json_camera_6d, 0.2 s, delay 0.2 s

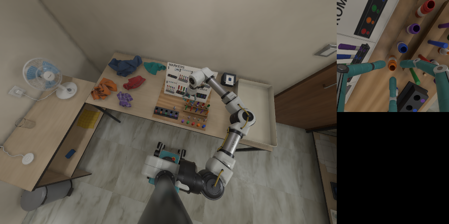R 177 -111 988, 0 36 93, -27 90 -35, 34, tips 0 -24 200, 20 11 200, -20 11 200. Base. Camera 999, 0 -36 -93
{"arm": {"position": [0.177, -0.111, 0.988], "rotation": [0.963, 0.252, -0.095, -0.270, 0.899, -0.346], "gripper": 0.034, "thumb": [0.000, -0.024, 0.200], "index": [0.020, 0.011, 0.200], "middle": [-0.020, 0.011, 0.200]}, "base": [0.000, 0.000, 0.000]}

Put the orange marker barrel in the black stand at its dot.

{"arm": {"position": [0.176, -0.096, 1.024], "rotation": [0.963, 0.252, -0.096, -0.270, 0.899, -0.346], "gripper": 0.034, "thumb": [0.000, -0.023, 0.200], "index": [0.020, 0.012, 0.200], "middle": [-0.020, 0.011, 0.200]}, "base": [0.000, 0.000, 0.000]}
